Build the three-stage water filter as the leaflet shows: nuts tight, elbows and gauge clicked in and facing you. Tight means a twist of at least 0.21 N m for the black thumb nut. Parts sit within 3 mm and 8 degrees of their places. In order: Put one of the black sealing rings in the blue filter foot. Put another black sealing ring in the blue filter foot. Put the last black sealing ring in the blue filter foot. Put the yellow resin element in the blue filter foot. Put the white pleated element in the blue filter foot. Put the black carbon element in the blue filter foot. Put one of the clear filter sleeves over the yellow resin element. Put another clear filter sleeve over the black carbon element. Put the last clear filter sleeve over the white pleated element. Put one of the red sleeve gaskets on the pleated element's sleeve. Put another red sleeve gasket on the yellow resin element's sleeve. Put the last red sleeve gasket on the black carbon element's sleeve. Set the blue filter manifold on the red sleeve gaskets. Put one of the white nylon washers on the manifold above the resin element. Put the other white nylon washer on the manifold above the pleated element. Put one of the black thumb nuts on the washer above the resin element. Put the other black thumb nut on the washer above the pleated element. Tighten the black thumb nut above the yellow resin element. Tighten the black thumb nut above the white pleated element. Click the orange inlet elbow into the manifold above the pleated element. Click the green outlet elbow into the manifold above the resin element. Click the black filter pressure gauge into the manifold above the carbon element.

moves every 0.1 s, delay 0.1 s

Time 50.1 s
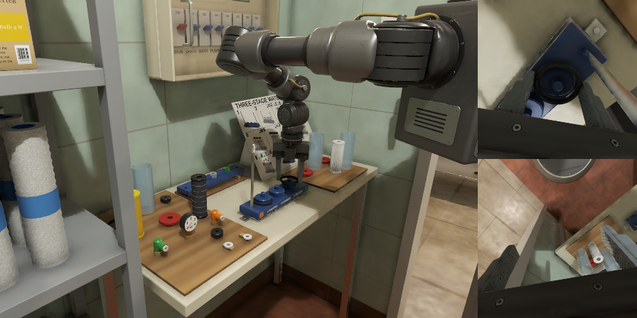C520 R643519490500600500405500469110e704440513 L541612504500600500597500477059e499511473

hold
L500502500
L500504499
L500508499500500501500
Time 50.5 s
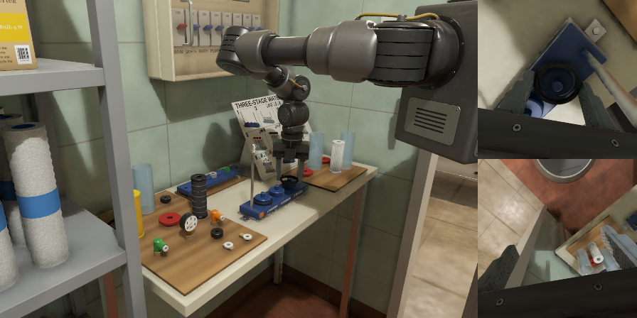C520 R643519490500600500405500469110e704440514 L541612504500600500597500477059e500511473

L501510500
L501511500
L500510500
L500506500
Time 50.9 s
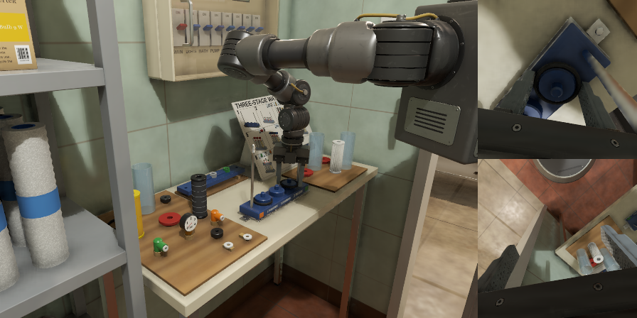C520 R643519491500600500405500469110e704440514 L541616504499600500597501477059e501514474

hold
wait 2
L500500500500500500514
L500500500500500500513
hold
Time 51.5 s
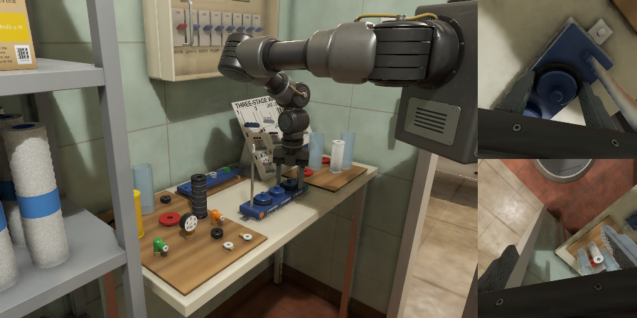C520 R643519490500600500405500469110e704440514 L541617504499600500597501477059e501514474

hold
hold
hold
L500494500
L500484499
